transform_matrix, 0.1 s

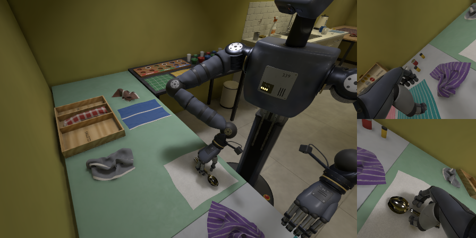R 418 -84 34, 1 11 -99, 90 -44 -3, 28, tips 15 25 125, 24 68 125, 6 68 125, -10 40 66, -22 39 59. L 482 251 188, 17 0 -99, -95 27 -16, 60, tips 15 -10 124, 21 -84 126, 4 -84 125, -12 -84 121, -27 -87 109. Base. Camera 890 148 732, -59 -53 -61, -68 74 2
right matrix: 0.440 0.898 0.014 0.418 0.892 -0.439 0.106 -0.084 0.101 -0.035 -0.994 0.034; gripper: 0.028; thumb: 0.015 0.025 0.125; index: 0.024 0.068 0.125; middle: 0.006 0.068 0.125; ring: -0.010 0.040 0.066; little: -0.022 0.039 0.059
left matrix: -0.266 -0.949 0.170 0.482 -0.963 0.270 -0.001 0.251 -0.045 -0.164 -0.985 0.188; gripper: 0.060; thumb: 0.015 -0.010 0.124; index: 0.021 -0.084 0.126; middle: 0.004 -0.084 0.125; ring: -0.012 -0.084 0.121; little: -0.027 -0.087 0.109
base: 0.000 0.000 0.000

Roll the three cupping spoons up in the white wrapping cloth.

right matrix: 0.436 0.900 0.017 0.418 0.894 -0.435 0.105 -0.084 0.102 -0.030 -0.994 0.036; little: -0.021 0.039 0.060
left thumb: 0.015 -0.009 0.124; middle: 0.004 -0.085 0.125; little: -0.028 -0.087 0.109
